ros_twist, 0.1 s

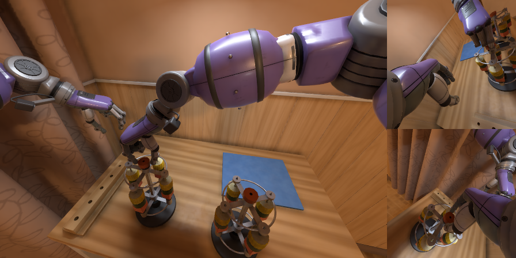R 387 136 240, 0 0 -100, 4 100 0, 20, tips 15 22 125, 15 71 125, 7 44 70, -10 41 63. L 514 276 262, 13 -10 -99, -36 92 -14, 39, tips 15 -20 124, 24 -74 125, 7 -74 125, -10 -40 66. Base. Camera 119 0 529, 82 0 -57, 0 -100 0

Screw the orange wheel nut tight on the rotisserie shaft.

right_twist: {linear: {x: 0.000, y: 0.000, z: 0.000}, angular: {x: 0.00, y: 0.00, z: 0.00}}
right_gripper: {position: 0.018}
right_thumb: {thumb_x: -0.065, thumb_y: 0.025, thumb_z: 0.004}
right_index: {index_x: 0.061, index_y: -0.029, index_z: 0.003}
right_middle: {middle_x: 0.000, middle_y: 0.000, middle_z: 0.000}
right_ring: {ring_x: 0.000, ring_y: 0.000, ring_z: 0.000}
left_twist: {linear: {x: 0.000, y: 0.000, z: 0.000}, angular: {x: 0.00, y: 0.00, z: 0.00}}
left_gripper: {position: 0.039}
left_thumb: {thumb_x: 0.000, thumb_y: 0.000, thumb_z: 0.000}
left_index: {index_x: 0.000, index_y: 0.000, index_z: 0.000}
left_middle: {middle_x: 0.000, middle_y: 0.000, middle_z: 0.000}
left_ring: {ring_x: 0.000, ring_y: 0.000, ring_z: 0.000}
cmd_vel: {linear: {x: 0.000, y: 0.000}, angular: {z: 0.00}}
